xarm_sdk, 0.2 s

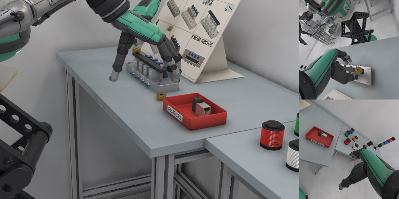R 410 -170 187, 0 0 -100, 99 17 0, 96, tips 15 -12 123, 21 106 124, 4 106 125, -13 107 122, -28 104 102. L 391 408 116, 0 0 -100, 52 85 0, 40, tips 14 -19 124, 24 -74 125, 6 -75 125, -10 -40 66, -21 -39 59. Camera 410 -1021 466, 1 93 -36, 100 -1 2
right.set_servo_cartesian([409.8, -170.3, 186.7, 179.9, -0.1, 99.8])
right.set_gripper_position(850)
right.move_thumb(14.9, -12.0, 123.1)
right.move_index(21.1, 105.6, 124.2)
right.move_middle(4.0, 106.3, 125.3)
right.move_ring(-12.5, 106.7, 121.6)
right.move_little(-28.2, 104.4, 102.2)
left.set_servo_cartesian([391.0, 407.9, 116.3, -179.9, -0.1, 148.6])
left.set_gripper_position(357)
left.move_thumb(14.5, -19.1, 124.0)
left.move_index(23.6, -74.3, 125.4)
left.move_middle(6.3, -74.7, 124.9)
left.move_ring(-10.1, -40.2, 65.8)
left.move_little(-21.2, -39.0, 59.4)

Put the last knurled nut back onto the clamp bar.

right.set_servo_cartesian([410.1, -170.3, 186.8, 179.9, -0.1, 99.8])
left.set_servo_cartesian([394.7, 392.4, 119.8, -180.0, -0.1, 158.1])
left.set_gripper_position(359)
left.move_thumb(14.6, -18.7, 124.0)
left.move_index(23.6, -74.2, 125.4)
left.move_middle(6.3, -75.3, 124.9)
left.move_ring(-10.1, -40.4, 65.1)
left.move_little(-20.9, -38.9, 59.5)
